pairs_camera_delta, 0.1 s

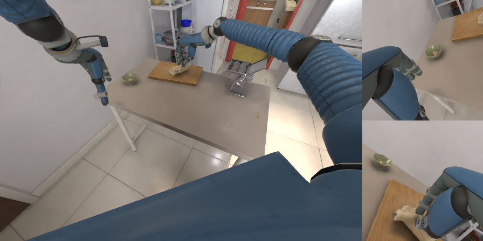R 11 -395 911, -22 49 84, -83 -54 10, 0, tips 29 65 196, 38 92 200, 7 89 199, -22 86 194. L -346 -149 611, 0 67 74, 32 71 -63, 154, tips 26 17 196, 37 -167 198, 7 -168 200, -22 -169 194. Camera 524, 0 -67 -75

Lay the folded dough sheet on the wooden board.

R: position x=+19 y=+22 z=+7 rotation rx=-2.6 ry=+3.7 rz=-3.3 thumb thumb_x=+0 thumb_y=+20 thumb_z=-7 index index_x=-1 index_y=-16 index_z=-6 middle middle_x=+0 middle_y=-6 middle_z=-3 ring ring_x=+0 ring_y=+0 ring_z=+0 | L: position x=+0 y=+0 z=+0 rotation rx=+0.1 ry=+0.0 rz=+0.0
